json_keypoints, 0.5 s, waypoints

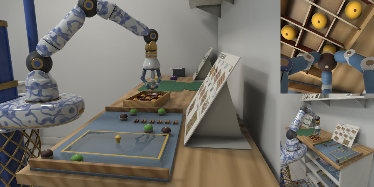R 538 222 96, 0 -1 -100, 97 -26 0, 27, tips 0 -21 146, 19 11 146, -20 10 146. Base. Camera 729 -1019 307, -20 96 -19, 98 19 -4
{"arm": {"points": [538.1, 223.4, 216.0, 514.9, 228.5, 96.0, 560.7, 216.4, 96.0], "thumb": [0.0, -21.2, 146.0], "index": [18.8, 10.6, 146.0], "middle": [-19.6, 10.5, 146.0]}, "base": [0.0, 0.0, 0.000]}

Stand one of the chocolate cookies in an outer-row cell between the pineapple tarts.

{"arm": {"points": [558.7, 259.5, 178.4, 542.7, 263.2, 58.4, 574.9, 256.4, 58.4], "thumb": [0.0, -15.9, 144.1], "index": [11.7, 6.2, 143.4], "middle": [-12.1, 6.5, 143.1]}, "base": [0.1, -0.3, 0.000]}
